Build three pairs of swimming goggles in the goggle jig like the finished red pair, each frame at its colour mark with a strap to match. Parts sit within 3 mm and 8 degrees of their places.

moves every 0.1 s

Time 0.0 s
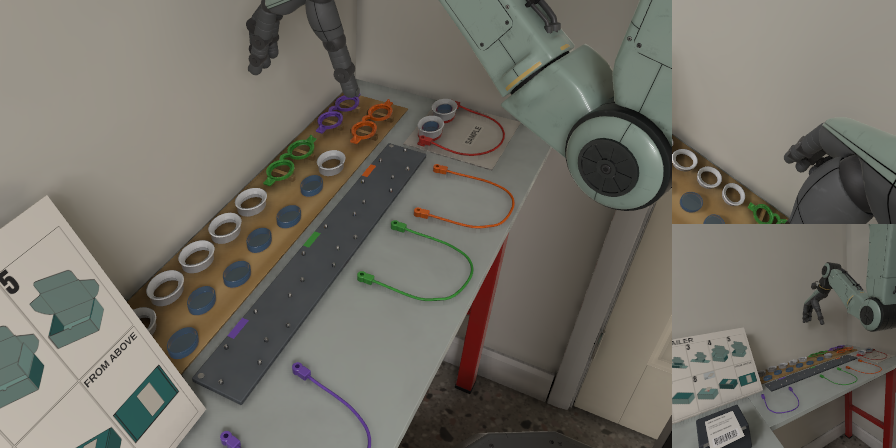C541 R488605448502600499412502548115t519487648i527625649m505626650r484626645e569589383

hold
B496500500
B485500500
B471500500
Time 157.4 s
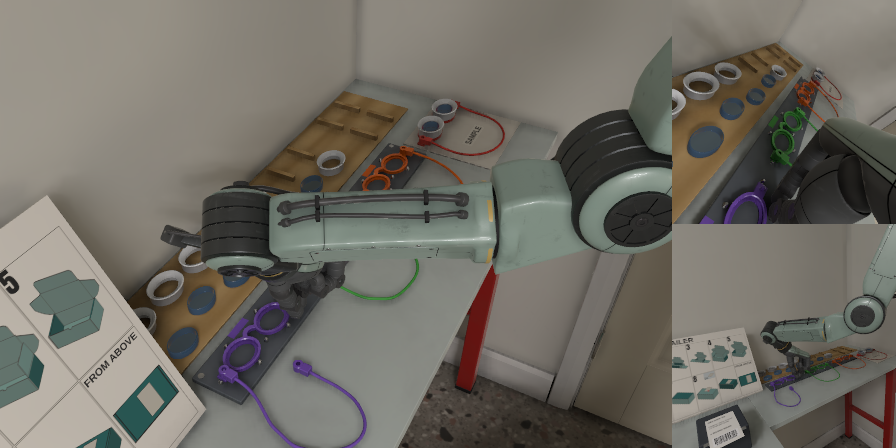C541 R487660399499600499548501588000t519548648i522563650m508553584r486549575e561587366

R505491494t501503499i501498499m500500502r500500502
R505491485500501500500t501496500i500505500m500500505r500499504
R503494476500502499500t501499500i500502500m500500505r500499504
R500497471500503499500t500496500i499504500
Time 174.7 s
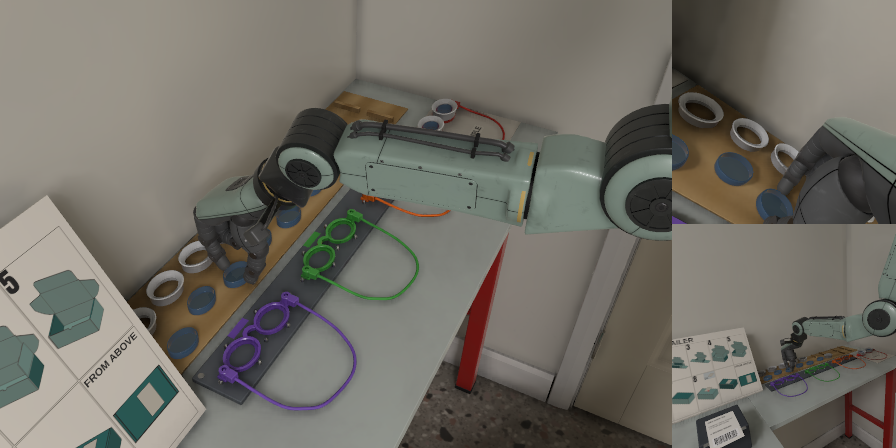C541 R465661416501600499416501555014t520532648i520579650m508552583r487549574e573590374

Ri501494498m500500496r500501497
R500497500
R501491499m500501497r499501498
R504486495499499500500
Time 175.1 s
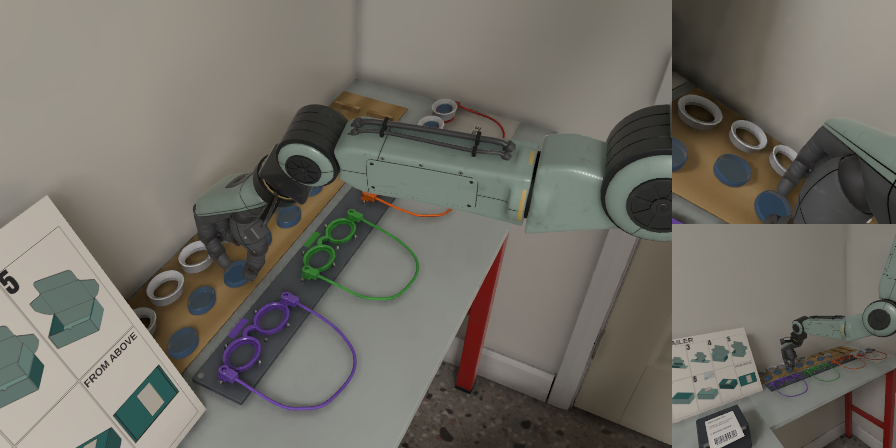C541 R465659416501600499416501555009t520536648i521575649m509552579r487550570e573591374

R509484488i500497500r500501499
R513487480500499500500r500501499
R500500501500500500500t499496501i499505501m499499512r500498510
Rt500499501i500502501
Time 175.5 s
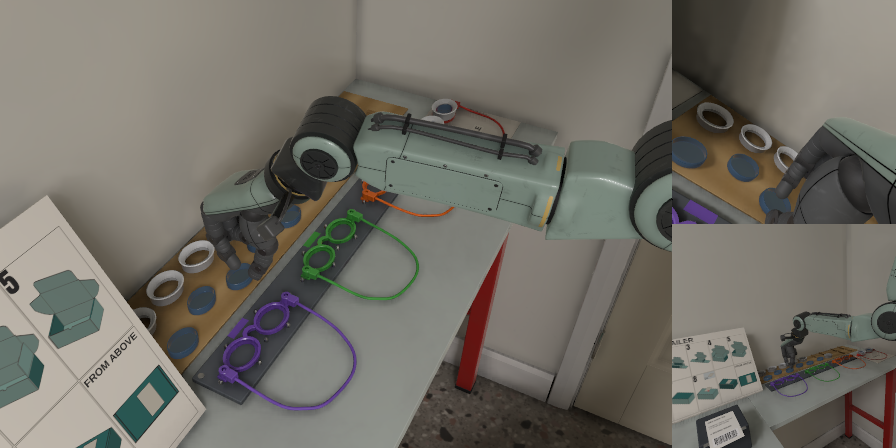C541 R468655412501600499416501554006t520538647i521573649m508552580r486550571e577592372

Rt500501501i500499501
R499501500t500503501i500497501m500501503
Rt500504500i500496500
Rt500504500i501495500
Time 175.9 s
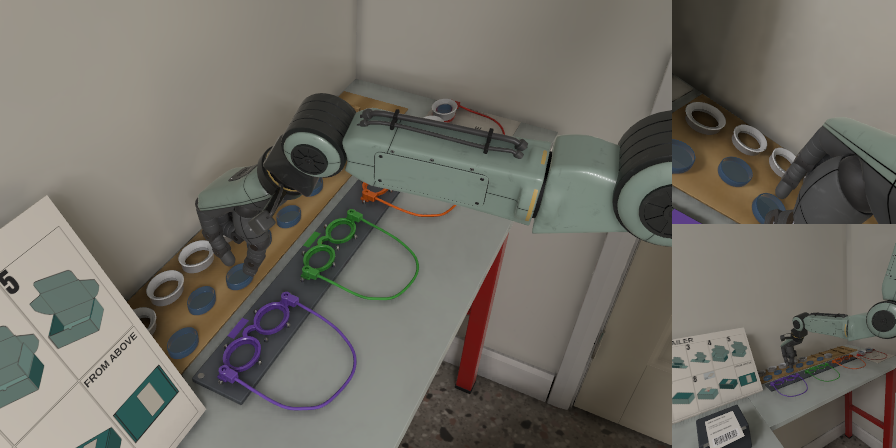C541 R466656414501600499416502554005t520539649i521573650m508552590r486548580e576591373

Rt500504500i501494500
Rt500504500i501495500
Rt500504500i501494500
Rt500504500i501494500
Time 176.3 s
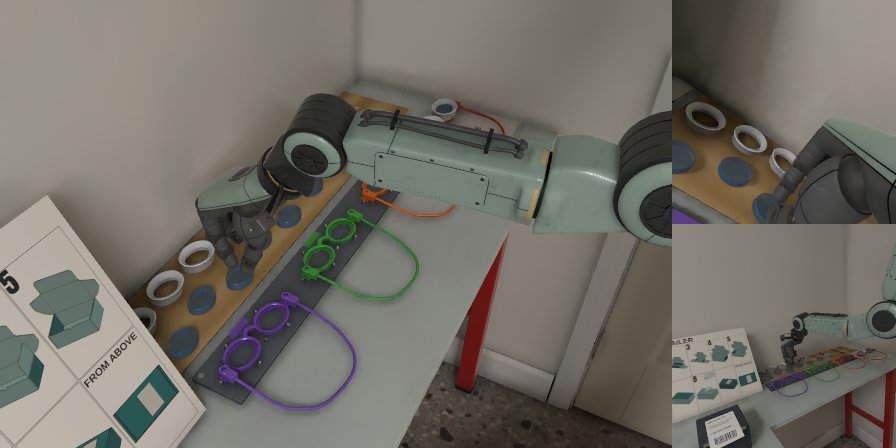C541 R466656414501600499416502554000t520544648i522567651m508552590r486548580e576591373

Rt499498500i499502500
R500501501t499494500i498509499
R499503503501499500500t500490500i498515500
R498502503t500489500i498514499
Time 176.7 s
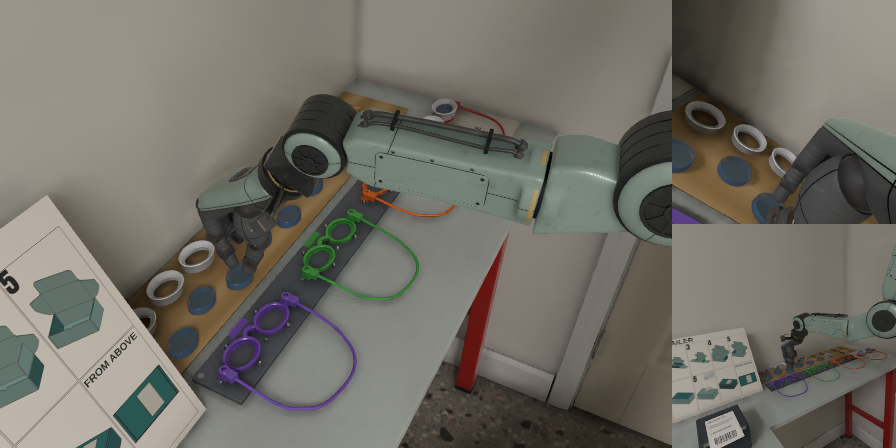C541 R466656414501600499416501554000t519541649i521568651m508552590r486548580e576591373

R498501502500499500500t500488500i498513499
R499501501t500490500i499509499
hold
hold
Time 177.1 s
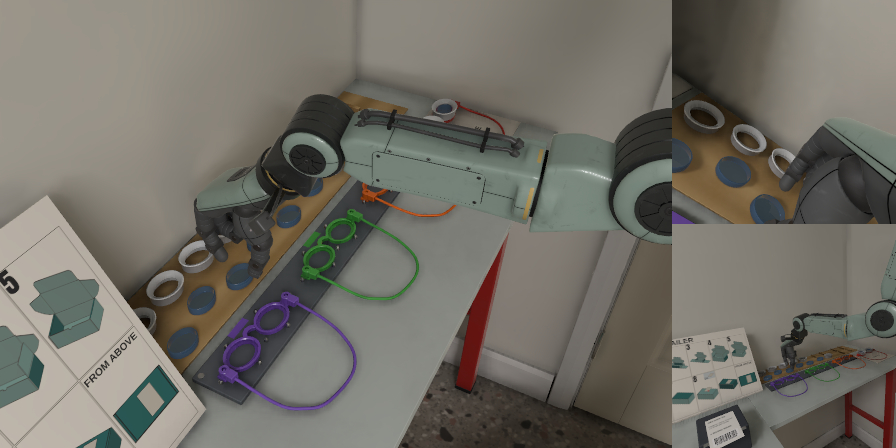C541 R466656415501600499415501553022t519528649i520585650m508552590r486548580e575591373

hold
Rt500499500
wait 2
R500501500
R500503500
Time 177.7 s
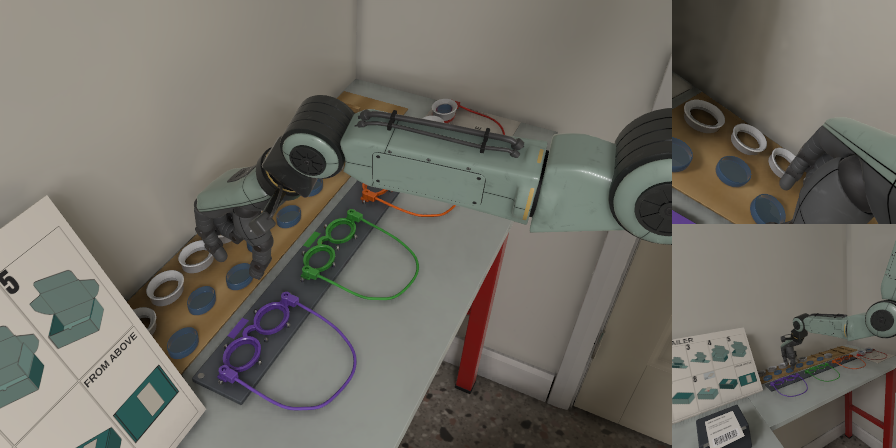C541 R466657415501600499415501553024t519526648i520586650m508552590r486548580e575591373

R500504500
R500505500501500501500
R500505500
R500506499
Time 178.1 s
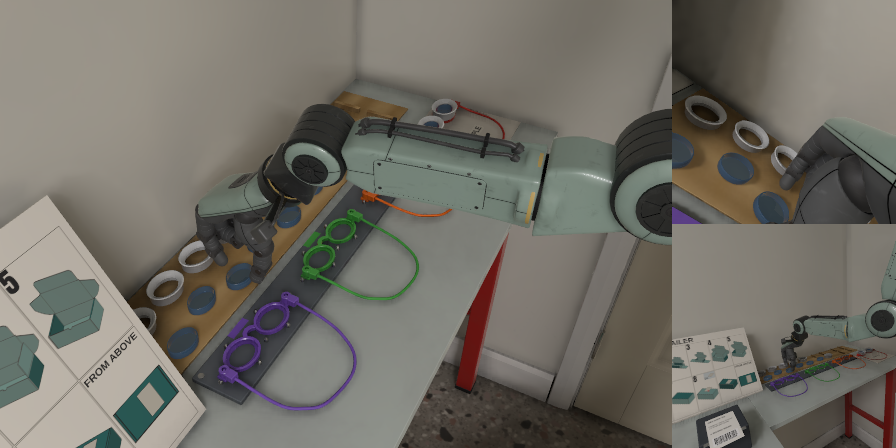C541 R466659415500600500415500553024t519526648i520586650m508552590r486548580e575591373

R500505500
R500505500
R500505500
R500505500
